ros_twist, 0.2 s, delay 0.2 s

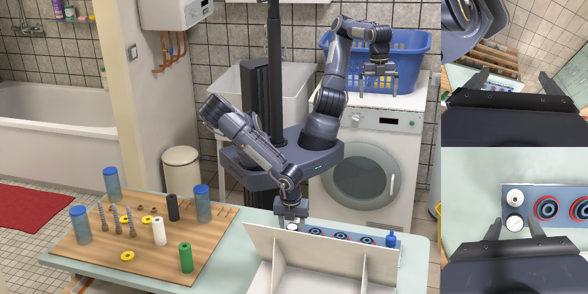R 434 -243 62, -11 10 -99, 69 73 0, 56. L 248 280 353, 16 -11 -98, 56 83 0, 110. Base. Camera 1595 -1024 1125, -80 37 -47, 46 89 -8

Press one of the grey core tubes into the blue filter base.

right_twist: {linear: {x: -0.009, y: -0.006, z: 0.082}, angular: {x: 0.00, y: 0.00, z: 0.00}}
right_gripper: {position: 0.056}
left_twist: {linear: {x: 0.000, y: 0.000, z: 0.000}, angular: {x: 0.00, y: 0.00, z: 0.00}}
left_gripper: {position: 0.110}
cmd_vel: {linear: {x: 0.000, y: 0.000}, angular: {z: 0.00}}
